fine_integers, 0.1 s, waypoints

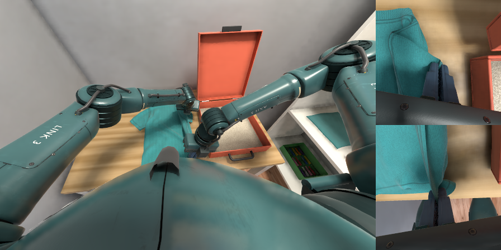R 299 -53 69, -4 28 -96, 0 -96 -28, 3. L 595 -78 18, 45 -10 -89, -24 -97 -2, 4. Base. Camera 103 -10 540, 60 -8 -80, -13 -99 0
29893,-5342,6941,-28619,-72,556,288,59535,-7796,1787,29875,-3776,7370,356,0,0,0

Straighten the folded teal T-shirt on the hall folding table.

29867,-5541,7341,-28617,-73,560,518,59535,-7796,2787,30019,-3737,7360,484,-33,28,-1
